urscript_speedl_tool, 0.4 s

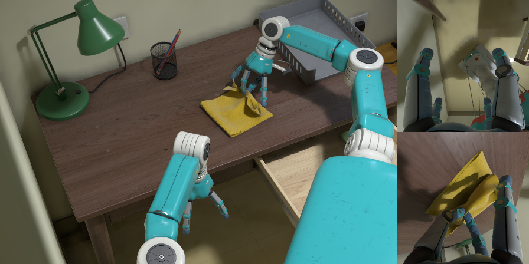R 73 1379 1503, -41 87 -27, -73 -49 -47, 0, tips 0 -4 124, 83 0 119, 0 9 126, -76 0 122. L -75 1293 991, 0 100 0, 37 0 93, 126, tips 0 73 123, 73 0 123, 0 -73 123, -73 0 123. Camera 2197, -4 72 69, 100 6 0

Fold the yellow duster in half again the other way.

speedl(in_tool([-0.001, -0.032, 0.033, 0.00, 0.01, 0.00]), a=5) # right
rq_move(254) # right
set_thumb([0.000, 0.000, 0.000]) # right
set_index([0.000, 0.000, 0.000]) # right
set_middle([0.000, 0.000, 0.000]) # right
set_ring([0.000, 0.000, 0.000]) # right
speedl(in_tool([0.000, 0.000, 0.000, 0.00, 0.00, 0.00]), a=5) # left
rq_move(0) # left
set_thumb([0.000, 0.000, 0.000]) # left
set_index([0.000, 0.000, 0.000]) # left
set_middle([0.000, 0.000, 0.000]) # left
set_ring([0.000, 0.000, 0.000]) # left
